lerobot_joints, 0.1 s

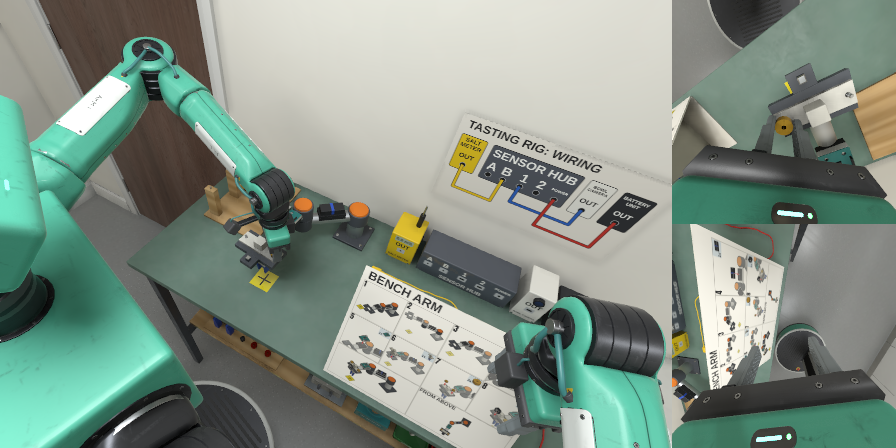R joints 144 79 -122 114 -73 106 -93, 440 -460 367, -1 0 -100, -81 -59 1, 70. L joints 104 27 -109 119 -85 72 63, 454 59 172, 0 -1 -100, 44 90 0, 25. Torso joints 698. Base. Camera 140 -346 880, 52 39 -76, 69 -72 10
{"right_j1.pos": 143.8, "right_j2.pos": 79.4, "right_j3.pos": -122.4, "right_j4.pos": 113.7, "right_j5.pos": -73.2, "right_j6.pos": 105.6, "right_j7.pos": -92.5, "right_grip.pos": 64, "left_j1.pos": 104.1, "left_j2.pos": 27.0, "left_j3.pos": -109.5, "left_j4.pos": 119.3, "left_j5.pos": -85.4, "left_j6.pos": 72.3, "left_j7.pos": 63.5, "left_grip.pos": 22, "t1.pos": 697.6, "forward.pos": 0.0, "left.pos": 0.0, "turn_left.pos": 0.0}

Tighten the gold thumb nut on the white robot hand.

{"right_j1.pos": 143.8, "right_j2.pos": 79.5, "right_j3.pos": -122.4, "right_j4.pos": 113.7, "right_j5.pos": -73.2, "right_j6.pos": 105.6, "right_j7.pos": -92.5, "right_grip.pos": 64, "left_j1.pos": 103.2, "left_j2.pos": 27.5, "left_j3.pos": -108.5, "left_j4.pos": 119.5, "left_j5.pos": -86.2, "left_j6.pos": 73.0, "left_j7.pos": 35.9, "left_grip.pos": 0, "t1.pos": 697.7, "forward.pos": 0.0, "left.pos": 0.0, "turn_left.pos": 0.0}
